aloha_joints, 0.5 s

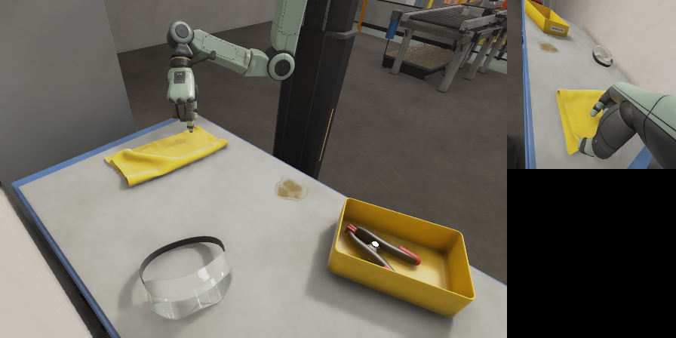R joints 35 -1 113 38 -104 -63, 440 -93 53, -6 7 -100, 74 67 0, 33, tips 20 20 149, 20 92 150, 8 53 90, -13 48 80. Torso joints 730. Camera 921 573 525, -60 -49 -64, -67 74 5
[0.608, -0.021, 1.976, 0.672, -1.809, -1.105, 0.29, 0.020, 0.020, 0.149, 0.020, 0.092, 0.150, 0.008, 0.053, 0.090, -0.013, 0.048, 0.080, 0.730]

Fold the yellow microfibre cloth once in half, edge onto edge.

[0.627, -0.036, 1.934, 0.666, -1.776, -1.156, 0.30, 0.019, 0.019, 0.149, 0.020, 0.093, 0.150, 0.007, 0.052, 0.090, -0.013, 0.048, 0.080, 0.730]
